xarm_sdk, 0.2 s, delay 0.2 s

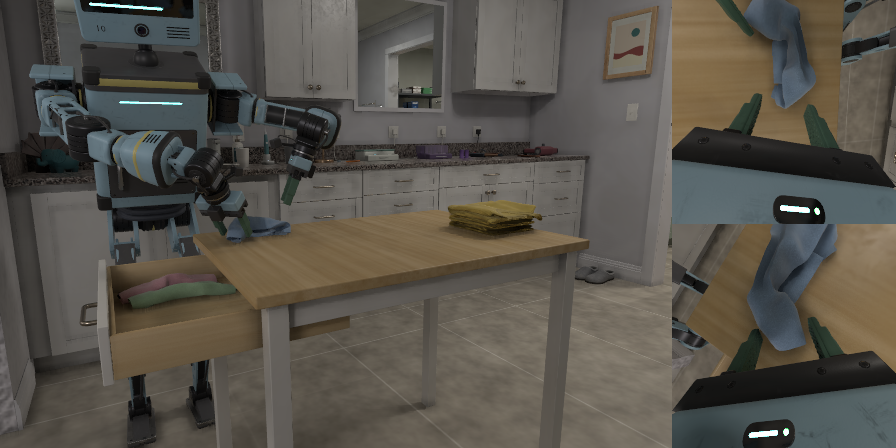R 483 145 789, -40 41 -82, 72 70 0, 65. L 460 299 859, -11 -35 -93, -97 26 1, 60. Base. Camera 1630 -150 1017, -87 45 -18, 46 89 -1
right.set_servo_cartesian([483.5, 145.1, 788.5, 179.7, -34.7, 134.5])
right.set_gripper_position(499)
left.set_servo_cartesian([460.4, 299.1, 859.0, 179.4, -21.7, -104.9])
left.set_gripper_position(461)
base.move(0.0, 0.0, 0.0)

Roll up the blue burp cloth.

right.set_servo_cartesian([480.3, 150.4, 779.3, 179.7, -34.7, 134.5])
right.set_gripper_position(522)
base.move(0.0, 0.2, 0.0)
